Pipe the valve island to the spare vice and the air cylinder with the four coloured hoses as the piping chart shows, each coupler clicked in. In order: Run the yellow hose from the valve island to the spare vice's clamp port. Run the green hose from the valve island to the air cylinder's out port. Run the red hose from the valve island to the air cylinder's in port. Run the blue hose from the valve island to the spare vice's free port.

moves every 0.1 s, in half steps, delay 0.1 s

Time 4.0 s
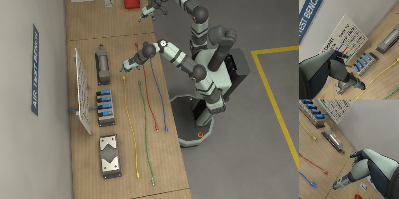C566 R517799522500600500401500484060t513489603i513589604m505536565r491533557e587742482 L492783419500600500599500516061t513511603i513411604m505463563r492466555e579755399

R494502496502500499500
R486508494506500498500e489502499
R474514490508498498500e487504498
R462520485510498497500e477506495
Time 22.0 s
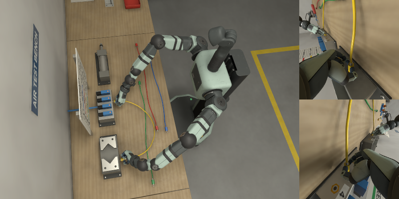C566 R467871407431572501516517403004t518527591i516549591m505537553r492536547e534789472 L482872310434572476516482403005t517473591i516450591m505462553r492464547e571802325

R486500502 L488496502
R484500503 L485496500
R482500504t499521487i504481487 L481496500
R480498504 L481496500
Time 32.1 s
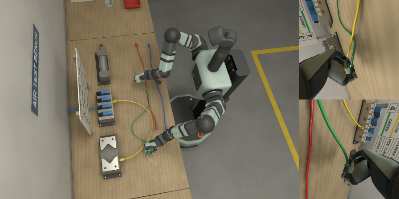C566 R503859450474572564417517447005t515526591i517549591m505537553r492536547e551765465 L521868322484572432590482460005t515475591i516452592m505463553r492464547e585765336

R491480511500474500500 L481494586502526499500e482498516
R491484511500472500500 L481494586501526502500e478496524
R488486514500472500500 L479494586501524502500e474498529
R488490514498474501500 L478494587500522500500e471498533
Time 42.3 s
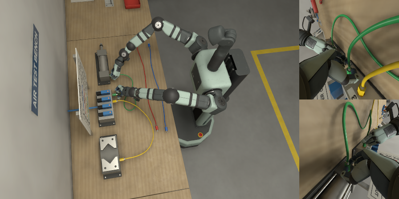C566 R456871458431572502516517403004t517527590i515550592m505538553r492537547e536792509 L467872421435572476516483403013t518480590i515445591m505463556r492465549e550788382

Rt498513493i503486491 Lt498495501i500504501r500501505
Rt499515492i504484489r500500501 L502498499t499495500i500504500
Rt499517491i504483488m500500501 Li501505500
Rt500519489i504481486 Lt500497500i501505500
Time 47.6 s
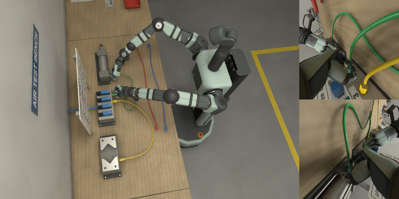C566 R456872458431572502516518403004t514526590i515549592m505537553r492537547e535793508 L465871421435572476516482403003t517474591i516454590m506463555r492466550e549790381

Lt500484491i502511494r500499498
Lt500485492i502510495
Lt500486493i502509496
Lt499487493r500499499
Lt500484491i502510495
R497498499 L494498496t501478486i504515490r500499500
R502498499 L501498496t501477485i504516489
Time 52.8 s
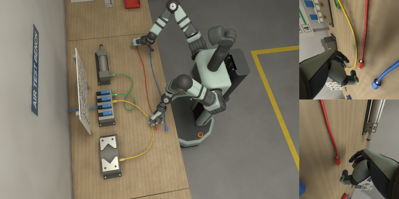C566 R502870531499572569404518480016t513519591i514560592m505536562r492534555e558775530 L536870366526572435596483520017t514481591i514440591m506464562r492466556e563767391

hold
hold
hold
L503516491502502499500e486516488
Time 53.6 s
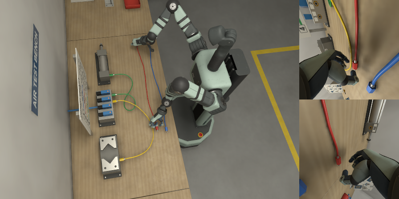C566 R502870531499572569404518480016t513519591i514560592m505536562r492534555e558776531 L537876364525572435597482518017t514481591i514440591m506464562r492466556e560771390

L527504504e491512492
L531500505
L530498503
L527496504
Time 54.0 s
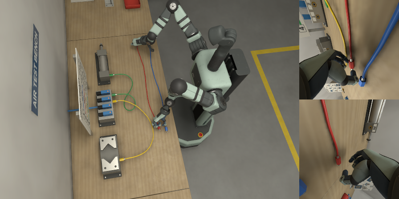C566 R502870531499572569404518480016t513519591i514560592m505536562r492534555e558776531 L543877365525572435597482517017t514481591i514440591m506464562r492466556e558774389

L520490504
L505476503i500500501
L487466500
L483470499
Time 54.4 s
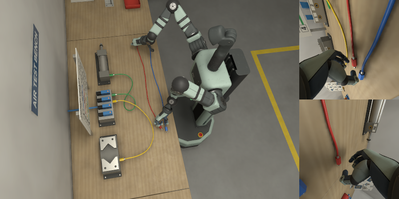C566 R502870531499572569404518480016t513519591i514560592m505536562r492534555e558776531 L545873366525572435597483517017t514481591i514440591m506464562r492466556e560771390

L487480500
hold
L499496498
hold
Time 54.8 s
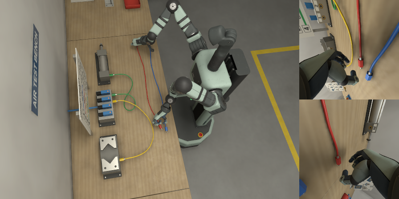C566 R502870531499572569404518480016t513519591i514560592m505536562r492534555e558776531 L542870366525572435597482517017t514481591i514440592m506464562r492466556e562767388

hold
hold
R501508496501500502500 L501506497500492500500
R499522492501498502500 L499512498500484500500
R497528490 L497518499498478501500
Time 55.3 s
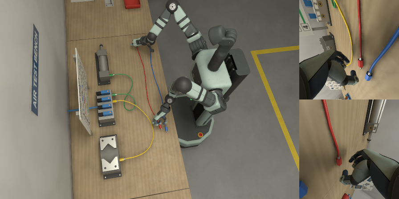C566 R502871531498572569404517479016t513519591i514560592m505536562r492534555e557776531 L542871366528572436596482522017t514481591i514440592m506464562r492466556e562767388

R499528492503498501500 L499522498498476501500
R503524495 L502526499500482500500
R503518497 L503530497
R504512499 L503528497500498500500
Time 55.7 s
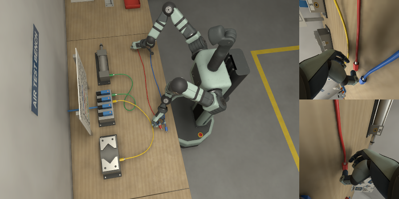C566 R501878530497571570404517479016t513519591i514560592m505536562r492534555e552780528 L542876366537572441592482535017t514481591i514440592m506464562r492466556e558773390

R504508499 L502522499
R502504499 L502512499
hold
L504504499
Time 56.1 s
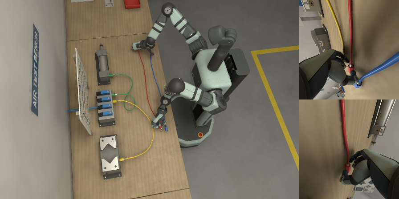C566 R501880530497572570404517479016t513519591i514559591m505536562r492534555e551781528 L542880366537571440592483536017t514481591i514440591m506464562r492466556e556777391

Rt501502500i500498500 Lt500498500i500502500
Rt501505500i500495500 Lt501495499i501505500
hold
Ri501495500 L504504499502500499500t500496500
Rt500502500i500495500 Li501504500
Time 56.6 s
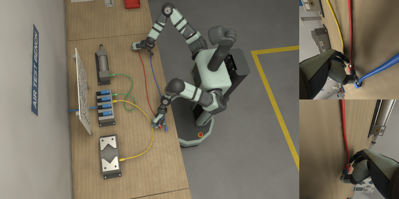C566 R501880530497572570404517478011t514522591i514556592m505536562r492534555e551781528 L542880365536572440592483536012t515478590i514443591m506464562r492466556e556777391

Rt500502500i500495500 Li501504500
Rt500502500i500495500 Lt500498500i500504501
Rt500503500i500495500 Lt500497500i500504501
Rt500500499i500498499 Lt500497500i500504501
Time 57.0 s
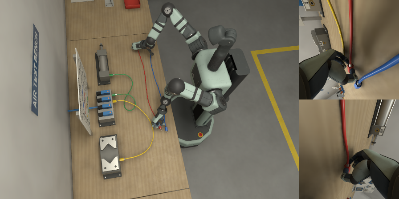C566 R501880530497572570404517478006t514525591i515551592m505536562r492534555e551781528 L542880365536572441592483536008t514476591i515447591m506464562r492466556e556777391

Rt501503498i501497498m500500498r500500499 Lt500502500i501505500
Rt501505497i501495496m500500497r500500497 Lt500500499i500502499
Lt501497498i501503498m500500499r500500498
Rt500507497i501494497m500500497 Lt501493497i501505497m500500497
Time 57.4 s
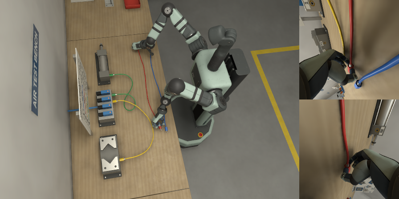C566 R501880530497572570404517478005t515525590i515549591m505536561r492534554e551781528 L542880365536572441592483536007t514476591i515449592m506464562r492466556e556777391

Ri501494498m500500497r500500498 Lr500500497
Rr500500498 Lt501494498m500500497
Rm500500497r500500498 Lm500500497r500500498
Rr500500498 Lr500500498
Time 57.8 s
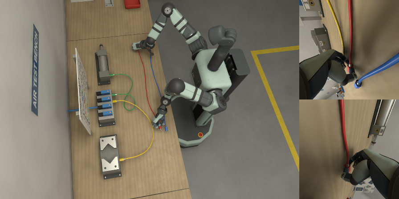C566 R501880530497572570404517478005t515525590i515549591m505536557r492534551e551781528 L542880365536572441592483536005t515474590i515449591m506464559r492466553e556777391

Li501506498m500500497r500500498
Rm500500498r500501498
R503496497t501509496i502492496m500501498 L504498501t501492496i501508497m500500498r500500498
R503480497500498500500t502515493i503486492m500501499 L505480503500502500500t502485492i503513493m500499499
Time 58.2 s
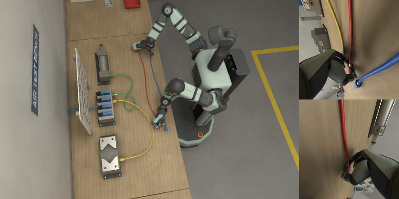C566 R501880530497572570404517478005t515525590i515549592m505536555r492534549e551781528 L542880365536572441592483536005t515474590i515450591m506464556r492466551e556777391

R503462495500496500500t502521488i504481487r500501499e523484514 L503460503500506500500t502482490i503515491m500499499r500499498
R504448494500490500500 L500444506500514500500t501486493i502512494m500499498
R502440493500486500500t502522486i504480486m500500499 L495440512500522500500t500490495i501508496r500499498e536450486
R497448490500478500500r500501499 L491450518500528500500i502508496
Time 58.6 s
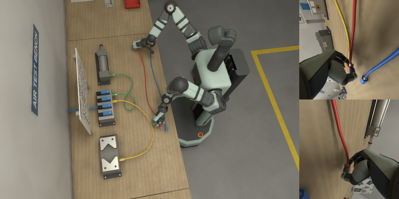C566 R501873529494572570405517474005t515526591i515549592m505537554r492536548e557778531 L542872366533572439594483531005t515474591i515450591m506463554r492465548e561770390

R494460487500472500500 L485464519500532500500r499499499
R494470487500470500500 L482470523500534500500
R493470485500470500500 L482470523500536500500
R495470485500468500500 L486470521500536500500
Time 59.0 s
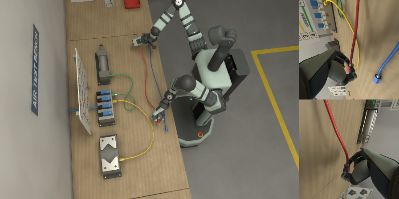C566 R499863527481572567412517457004t515526591i516549592m505537553r492536547e568776539 L538863371518572433598483508005t515474590i516450591m506462553r491464547e567762388

R495470485500468500500 L488472521500536500500
R493474483500468500500 L483474520500536500500
R488478483500468500500e518476492 L479478519500536500500
R484482484500470500500e504450467 L473484519503536501500
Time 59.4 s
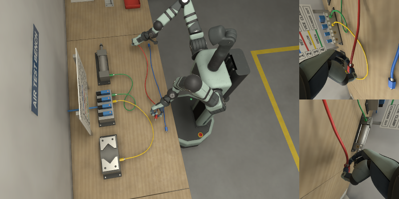C566 R497857523465572560425517436004t515526591i516549592m505537553r492537547e578778545 L534857376499571430596482480005t515473590i516450591m506462553r491464547e573757384

R484484484500470500500e499460471 L470488518502536499500
R484490482500468500500e496480482 L466492519500534500500
R481494485500468500500e490492489 L463496522500534500500
R479498486498468501500e486504496 L461500521500536500500
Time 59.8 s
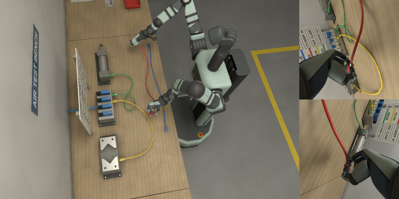C566 R492854519452572550442518420004t515526591i516549592m505537553r492537547e578769539 L526854381480572433588482455005t515473590i516450591m506462553r491464547e575755375

R477500482498468501500e484514503 L456502520500536500500t502490495i501510495
R476504478500470500500e478520505 L454506521502536499500t502488494i501511494
R474506479500470500500 L452506522502536499500t502490495i501509495
R475506481500468500500 L452506520501536502500t501487494i501511494
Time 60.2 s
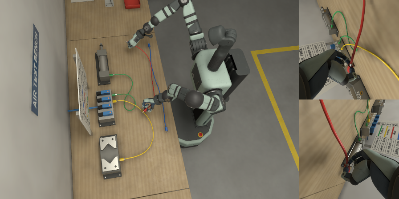C566 R486855515442572537463517409004t515526591i516549592m505537553r492537547e575771539 L515855387463572441572482433005t515474590i516450591m506462553r491464547e573760363

R474506483501468502500 L452506520501536502500t502485492i502513492
R471504482500470500500 L452504520500536500500t502483491i502515491
R469504481500470500500 L450504520500536500500t502481489i504516490
R459506477500470500500 L445508518501538502500t502479487i504518488e478542471
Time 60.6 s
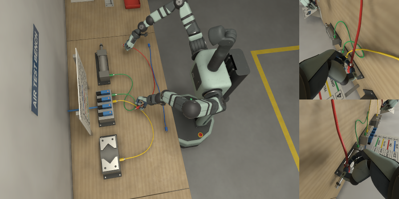C566 R479857511434572522486517403004t515526591i516549592m505537553r492537547e568775539 L503856392449572453551482416005t516474591i515450591m506462553r491464547e570766353

R451508478500472500500 L438510516501536502500e475544481
R447510479500476500500 L432512511500530500500t501478486i504519487e470542497
R448512483498482501500 L431512507500526500500t501478486e468540506
R451510486498486501500 L436510504500520500500e470538510
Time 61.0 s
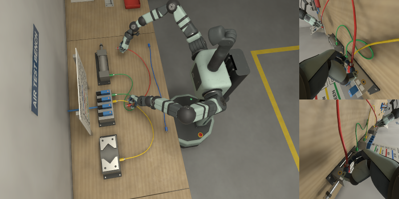C566 R468859506431572508507518402004t515526591i516549592m505537553r492537547e557781534 L489859396438572468528482406004t516473591i515450591m506462553r491464547e565775350

R458508488501490502500 L445508499500514500500
R472504490501494502500 L461506498501510502500t501480487i504518488
R485500492 L480504496501506502500t501482489i503517490
R496498495 L492500496t500486492i502513493m500499499r500499499
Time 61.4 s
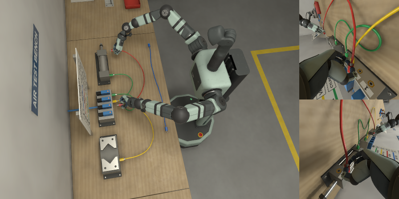C566 R458861504431572502515517403004t515526591i516549592m505537553r492537547e549788529 L476861397435572476517482403004t516473591i515450591m506462553r491464547e559781352

R501498497 L499498498t499489494i502510495
R502498499
R502498499500498500500
hold
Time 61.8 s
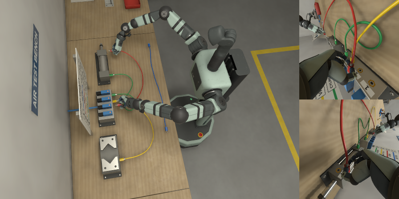C566 R457862503431572502515517403004t515526591i516549592m505537553r492537547e548789529 L474861397434572476516482403005t515473591i516450592m506461552r491463546e559782353

hold
R502512499 L501516497
R500528500 L499534496
R499536498502502499500 L494540496502498499500
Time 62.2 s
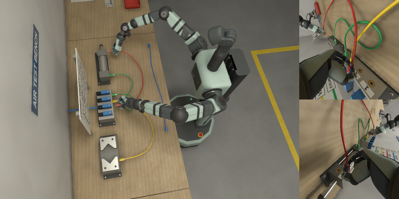C566 R457863503431572501516517403004t515526591i516549592m505537553r492537547e547790528 L474863397434572476516482403005t514473591i515450592m506461552r491463546e558783353

R499534496 L494538496
R499522496 L499526496500498500500
R499512496 L501514497
R501504497
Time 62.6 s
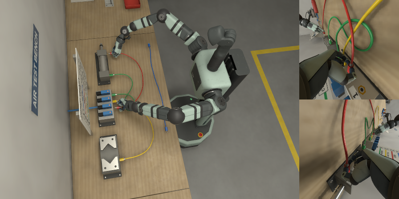C566 R456870503431572502515518403004t515526591i516549592m505537553r492537547e545794527 L473871396435572476517483403005t514473591i515450592m506461552r491463546e555788353

L502500499
hold
hold
hold
R499498496 L499500496501502497500
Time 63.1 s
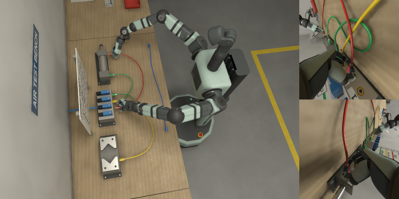C566 R456871503431572502515517403004t515526591i516549592m505537553r492537547e544795527 L472872396435572475517483403005t514473591i515450592m506461552r491463546e555789354

R496498495 L495502497501504496500
R494498496 L493502498
R494498496 L492500496
R494498496 L495500497
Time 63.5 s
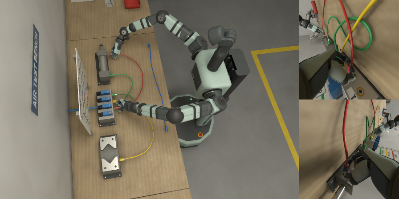C566 R455871503431572502515517403004t515526591i516549592m505537553r492537547e543796526 L471873396436573477515482403005t514473591i515450592m506461552r491463546e554790354

R495496497 L495498497
R497496499 L497494497501500502500
R499494498 L497494499499500504500
R497494499 L497494499
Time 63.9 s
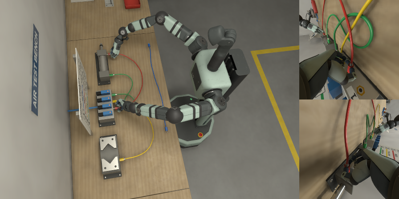C566 R453871502431572502516517403004t515526591i516549592m505537553r492537547e542797525 L470872396436573477515483403005t515473591i515450592m506461552r491463546e554791355

L497494499t502488494i502511494m500501501r500501501
R497496499501500502500 L497496499501500502500t502486492i503513492
Lt502484491i503515491
Lt502482490i504516490
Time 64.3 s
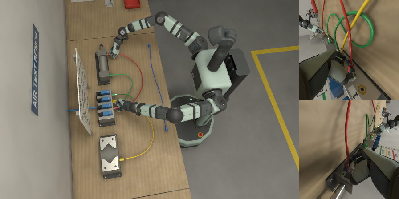C566 R453871502431572502516518403004t515526591i516549592m505537553r492537547e542797525 L469872396435572477516483403005t516473591i515450592m506462553r491464547e554791355

Lt501480488i504518488
L499498496t502478486i505519486
R496496499 L496498495
R493496498 L492498494t501478486
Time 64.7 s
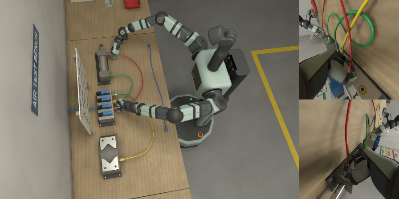C566 R453871502431572502516518403004t515526591i516549592m505537553r492537547e542797525 L469872396435572477515483403004t516473591i515450592m506462553r491464547e554791355

R489496497 L490498495
R489498497 L487498494
R487496498 L485498492
R484496497 L482498491
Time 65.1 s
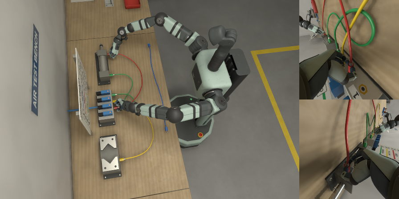C566 R451871502431572502516518403004t516527591i516549592m505537553r492537547e541799524 L468871396435572477515483403004t517473591i515450591m506462553r491464547e553792356

R482498497 L480498492
R482498497 L479498492
R480498498t501521488i504479485 L478500490
R480496496 L480500492
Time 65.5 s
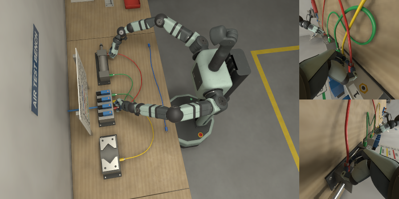C566 R450871502431573502516518403004t517527590i516549592m505537553r492537547e540801523 L467871396435572477515483403004t518473591i515451591m506462553r491464547e553793357

R480496498 L480498492t499478486i504519488
R480496498 L478498490
hold
hold
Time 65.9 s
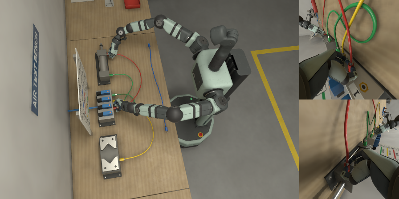C566 R449871502431573502516518403004t517526590i516549592m505537553r492537547e539802522 L466871395435572477515483403004t518473591i516451591m506462553r491464547e552794357

hold
hold
R491496499 L492500494
R500498500 L501500496
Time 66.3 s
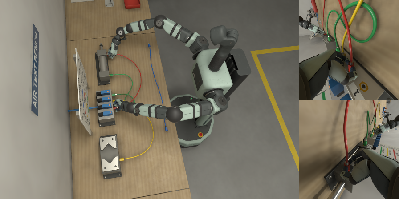C566 R449871502431573502516518403004t518526590i516549592m505537553r492537547e539802522 L466871395435572477515483403004t519473591i516451591m506462553r491464547e552794357

R508498499 L508500498
R513498500 L512500498
R513498500 L512500498
Lt500479486i504520486
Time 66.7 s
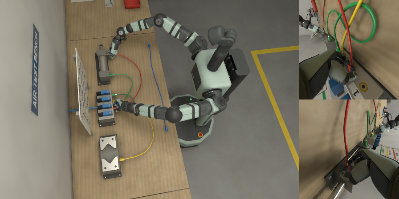C566 R449871502430572502516518403004t517526591i515549593m505537553r492537547e540799523 L466871395434572477516483403004t517473591i515450592m506462553r491464547e553791356

hold
hold
R506496500t500512494i502488493 L504498499t501488494i502512493
R502496499t500499500i500499500 L502498499t501500500i500501500
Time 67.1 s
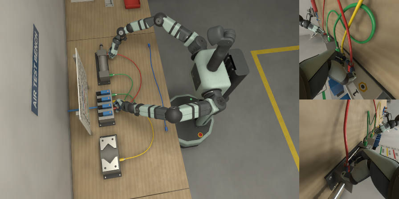C566 R450871502430572502515518403004t516527591i515549593m505537553r492537547e541799524 L466871395434572477516483403004t516473591i515450592m506462553r491464547e553791356

Ri498500500 Lt500501500i500499500
Rt500499500i496501500 L502496499t500501500
R501494497t500499500i498501499 L500494500t500501500i500499500
R503486497t500499500i499501499 L502486499t500501500i500499500
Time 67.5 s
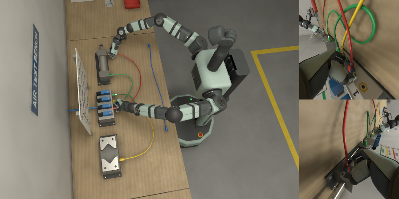C566 R450871502431572502515518403006t516525591i515550594m505537553r492537547e541799523 L467871395435572477516483403006t516474592i515449593m506462553r491464547e553791356

R512472498t500495500i499505499 L508472499t499505500i499495499e506490494
R521458502t499493500i499509499m500499504r500499504 L519458500t498508499i499492499m500501504r500501504e511478490
R534446502t498494499i499509499m500499506 L532448502t498506499m500500505e521462487
R545442502t498498499i499505499m500499506r500499504 L543442503m500500505r500501504e527456485
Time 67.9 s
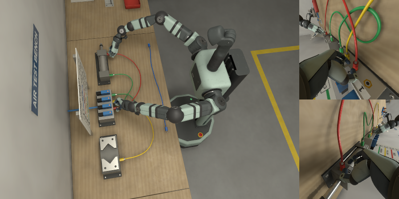C566 R451866502431572502515518403013t516521591i514555593m505537554r492536547e543794525 L468866395435572477516483403013t516479591i514444592m506463554r491464548e555788355

R548450506m500500505r500499504e540456525 L547450504t499500500m499500505r501501504
R544460505m500500504r500499504 L544462505m499500504r501501504
R532474502r500499504 L533476504m500501504
R521486502 L519486500r500500502
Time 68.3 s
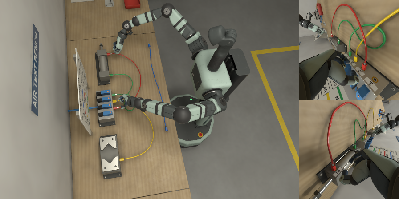C566 R461855503430572502515518403017t514518590i514560592m505536561r492535553e552783530 L477855397434572477516483403017t514481591i514440592m505463560r492466553e562778351

L508494499m500500501
hold
L504498499
R504496499
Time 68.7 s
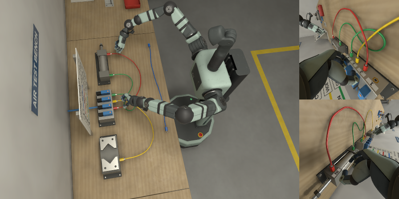C566 R463854504431572502515518403017t514519590i514560592m505536562r492534555e554781531 L480854397435572477516483403017t514481591i514440592m505463562r492466555e563776350

B499501500
B496509500
B490522500
B484535500
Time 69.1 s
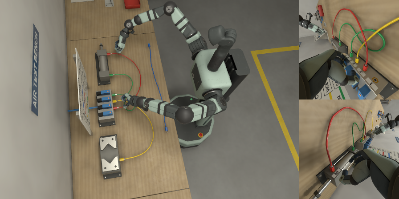C566 R464854503431572502516517403017t514519590i514560592m505536562r492534555e555781530 L480854396435572476516482403017t514481591i514440592m505463562r492466555e564776349

L508496487 B480542500
B480542500
B483534500
B489521500
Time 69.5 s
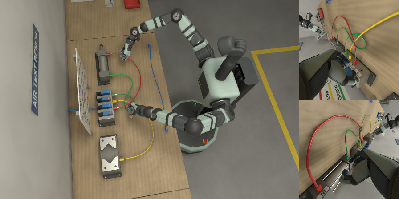C566 R476852486430572502516518403017t514519590i514560592m505536562r492534555e566780514 L492853379434572477516483403017t514481591i514440592m505463562r492466555e575776333

hold
hold
hold
hold
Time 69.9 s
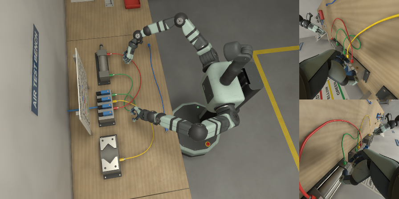C566 R478854482431572502515518403017t514519590i514560592m505536562r492534555e569782509 L494854375435572477516483403017t514481591i514440592m505463562r492466555e578776329

hold
hold
hold
hold
